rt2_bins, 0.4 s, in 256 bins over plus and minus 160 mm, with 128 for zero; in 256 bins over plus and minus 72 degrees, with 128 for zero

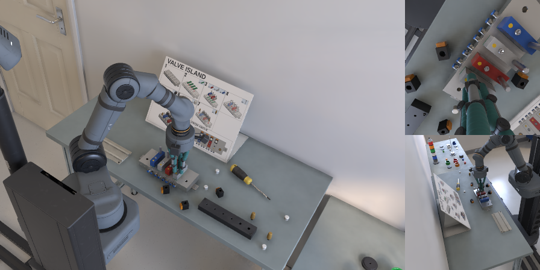R 403 -50 932, 0 0 -100, 17 99 0, 14. Base. Camera -434 -607 2087, 63 35 -69, 55 -83 7

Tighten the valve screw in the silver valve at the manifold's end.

0 128 128 128 128 128 213 227 128 128 128
